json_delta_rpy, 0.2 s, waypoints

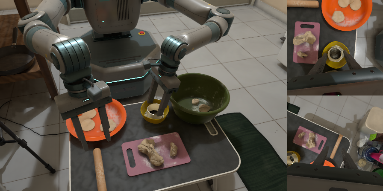R 862 -187 444, 21 6 -98, 26 -97 0, 56. L 671 54 331, 4 -23 -97, -98 -20 1, 70. Camera 1256 -159 964, -71 20 -68, 27 96 1

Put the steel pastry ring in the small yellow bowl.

{"right": {"position": {"x": 0.0, "y": 0.0, "z": 0.1}, "rotation": {"roll": -0.1, "pitch": 0.0, "yaw": 0.0}}, "left": {"position": {"x": -3.4, "y": 1.1, "z": 54.1}, "rotation": {"roll": 0.0, "pitch": 0.1, "yaw": 0.0}, "grip": 0.70}}
